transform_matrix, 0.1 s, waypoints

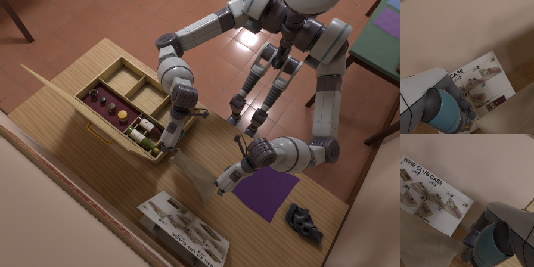R 860 -94 1138, 5 5 -100, 100 8 5, 0, tips 20 51 153, 30 63 155, 6 61 152. L 864 156 1138, 4 -14 -99, -100 6 -5, 0, tips 18 -62 149, 31 -62 155, 3 -61 154. Base. Camera 1156 166 2197, -36 -18 -91, -59 80 8
right matrix: -0.078 0.996 0.051 0.860 0.996 0.075 0.055 -0.094 0.051 0.055 -0.997 1.138; gripper: 0.000; thumb: 0.020 0.051 0.153; index: 0.030 0.063 0.155; middle: 0.006 0.061 0.152
left matrix: -0.063 -0.997 0.040 0.864 -0.988 0.057 -0.141 0.156 0.138 -0.049 -0.989 1.138; gripper: 0.000; thumb: 0.018 -0.062 0.149; index: 0.031 -0.062 0.155; middle: 0.003 -0.061 0.154
base: 0.000 0.000 0.000

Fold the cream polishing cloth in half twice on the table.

right matrix: -0.077 0.997 0.010 0.849 0.995 0.076 0.057 -0.094 0.056 0.014 -0.998 1.126; thumb: 0.026 0.087 0.135; index: 0.028 0.037 0.141; middle: 0.007 0.053 0.147
left matrix: -0.060 -0.998 -0.004 0.853 -0.988 0.060 -0.141 0.154 0.141 -0.005 -0.990 1.127; thumb: 0.026 -0.086 0.136; index: 0.028 -0.035 0.142; middle: 0.007 -0.049 0.148
